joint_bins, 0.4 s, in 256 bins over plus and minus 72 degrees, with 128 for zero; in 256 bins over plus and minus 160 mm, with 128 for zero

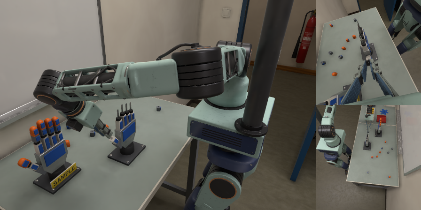R joints -98 77 -76 95 42 81 103, 353 264 172, 1 -57 -82, -100 -1 0, 13. Torso joints 433. Base. Camera -124 759 644, 42 -77 -48, -87 -49 1

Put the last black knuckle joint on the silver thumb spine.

128 129 129 130 129 126 128 1 128 128 128 128
